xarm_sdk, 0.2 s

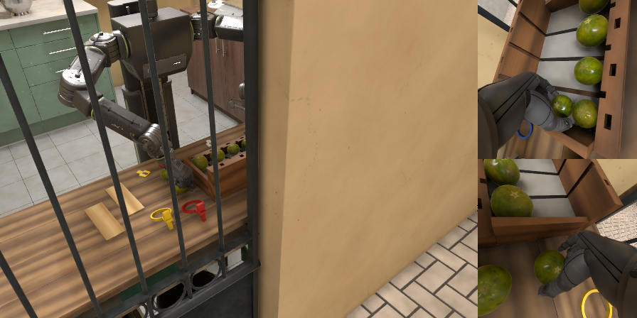R 578 -215 32, -21 -9 -97, 76 62 -22, 49, tips 12 -3 104, 12 82 105, 5 36 62, -9 34 55, -18 33 50. L 563 106 51, -6 23 -97, -75 64 19, 30, tips 12 -10 105, 13 -69 106, 5 -37 63, -8 -34 56, -18 -33 50. Base. Camera 1518 -639 841, -67 47 -57, 59 80 -3
right.set_servo_cartesian([578.1, -214.9, 32.1, -167.4, -3.6, 128.4])
right.set_gripper_position(520)
right.move_thumb(12.4, -2.8, 104.3)
right.move_index(12.4, 81.8, 105.2)
right.move_middle(5.5, 36.4, 62.1)
right.move_ring(-8.7, 33.5, 55.1)
right.move_little(-18.3, 32.9, 50.2)
left.set_servo_cartesian([563.1, 106.5, 51.4, 168.7, 7.5, -132.0])
left.set_gripper_position(316)
left.move_thumb(12.2, -10.3, 104.6)
left.move_index(12.8, -68.9, 105.5)
left.move_middle(5.3, -36.7, 62.8)
left.move_ring(-8.4, -33.9, 55.8)
left.move_little(-18.2, -32.7, 50.2)
base.move(0.0, 0.0, 0.0)

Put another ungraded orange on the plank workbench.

right.set_servo_cartesian([577.8, -215.1, 31.0, -167.3, -3.7, 128.4])
right.set_gripper_position(523)
right.move_thumb(12.7, -3.4, 104.3)
right.move_index(12.4, 81.9, 105.3)
right.move_middle(4.5, 36.4, 64.1)
right.move_ring(-8.8, 33.5, 55.1)
right.move_little(-18.2, 32.9, 50.4)
left.set_servo_cartesian([563.1, 106.4, 51.3, 168.7, 7.5, -132.0])
left.set_gripper_position(318)
left.move_thumb(12.4, -10.2, 104.6)
left.move_index(12.8, -69.3, 105.5)
left.move_middle(5.3, -36.8, 62.9)
left.move_little(-18.0, -32.8, 50.3)
base.move(0.1, 0.1, 0.0)
